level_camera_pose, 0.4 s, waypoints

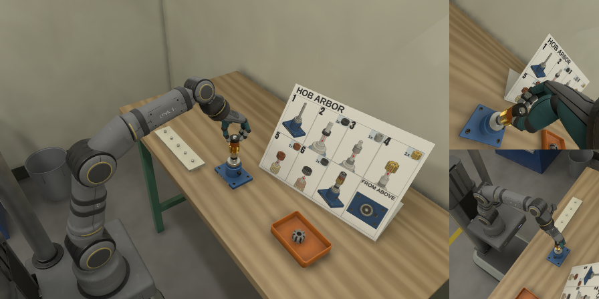R 37 622 784, 0 100 0, 96 0 29, 24, tips 12 21 104, 20 57 105, 5 58 105. Base. Camera 781, 1 65 76, 100 -1 0
R509655446500600500596500529024t500500500i500500500m500500500 B500500500

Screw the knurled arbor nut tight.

R509655446500600500600500495008t503509498i499496499m500496499 B501500499
